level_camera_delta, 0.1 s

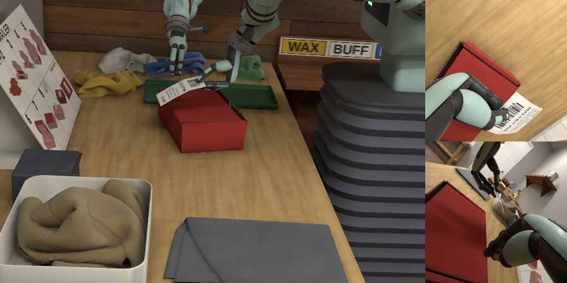R -55 517 1615, -1 95 -31, -5 -31 -95, 0, tips 10 42 102, 17 35 103, 2 42 105. L 7 484 1445, -92 34 -21, -33 -94 -7, 0, tips 14 -32 104, 18 -40 105, 5 -41 105. Base. Camera 645, 3 40 92, 100 -7 0

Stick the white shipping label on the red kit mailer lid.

R500499500t504512494i499494496m502492496 L517500532500498498500t502483493i498510496m500505497 B500500500
